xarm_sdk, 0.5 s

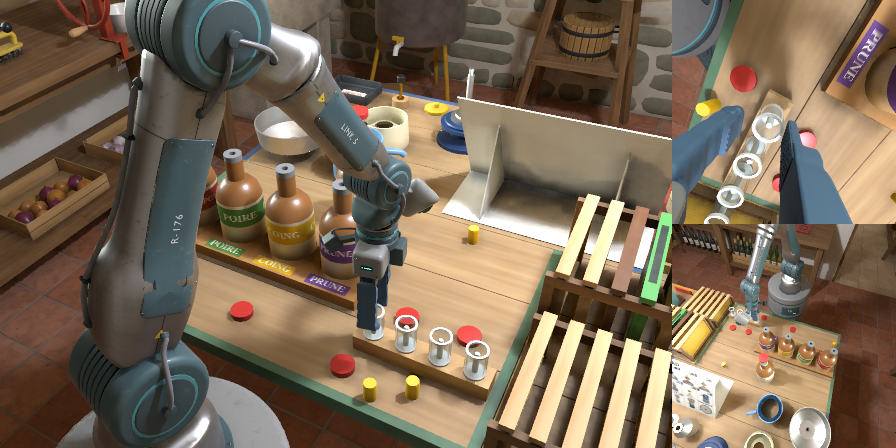R 328 -274 92, 0 0 -100, 97 -24 0, 48. Base. Camera -410 -293 829, 79 9 -61, 8 -100 -4
arm.set_servo_cartesian([328.5, -273.9, 92.5, 180.0, 0.0, 76.2])
arm.set_gripper_position(451)
base.move(0.0, 0.0, 0.0)

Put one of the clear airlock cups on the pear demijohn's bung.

arm.set_servo_cartesian([327.4, -273.4, 66.4, 180.2, -0.2, 76.0])
arm.set_gripper_position(272)
base.move(0.0, -0.3, 0.0)
